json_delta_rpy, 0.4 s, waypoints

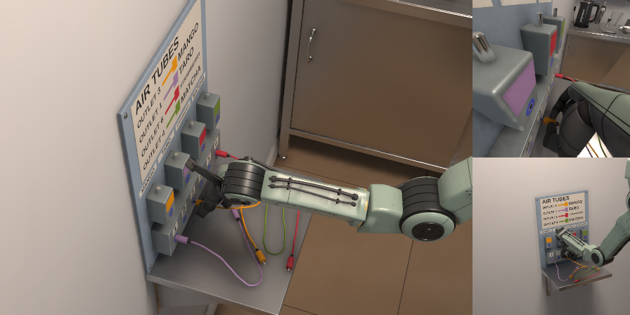R 764 60 68, 45 21 -87, -5 -96 -26, 0, tips 21 42 129, 24 67 131, 8 54 75, -14 52 67. Camera 421 879 1291, 20 -61 -77, -94 -33 1

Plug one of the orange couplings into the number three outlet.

{"arm": {"position": {"x": 5.4, "y": -0.2, "z": 1.0}, "rotation": {"roll": -0.1, "pitch": -0.5, "yaw": 0.0}, "thumb": {"thumb_x": 3.3, "thumb_y": 18.6, "thumb_z": -10.1}, "index": {"index_x": 3.9, "index_y": -18.5, "index_z": -11.8}, "middle": {"middle_x": 0.0, "middle_y": 0.0, "middle_z": 1.0}, "ring": {"ring_x": 0.0, "ring_y": 0.0, "ring_z": 0.1}}}
